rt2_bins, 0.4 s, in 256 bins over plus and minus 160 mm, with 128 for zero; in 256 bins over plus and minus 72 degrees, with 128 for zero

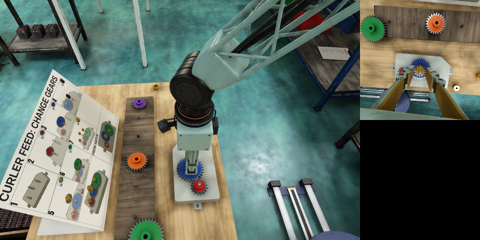R 757 -348 79, 0 0 -100, -6 -100 0, 42. Base. Camera 808 -12 719, -3 -62 -78, -100 6 -1

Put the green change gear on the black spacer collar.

0 128 128 144 128 128 128 194 128 128 128
